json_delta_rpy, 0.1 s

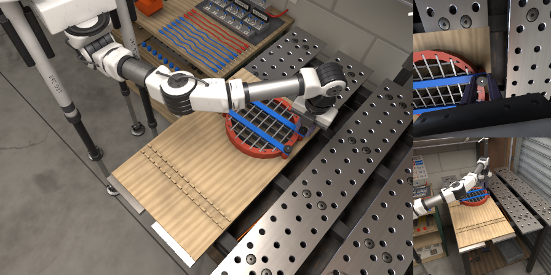R 798 371 64, 0 0 -100, 95 30 0, 23. Base. Camera 1029 -176 859, -41 32 -85, 60 80 1

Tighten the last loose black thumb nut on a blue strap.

{"arm": {"rotation": {"roll": 0.0, "pitch": -0.1, "yaw": -12.4}, "grip": 0.00}}
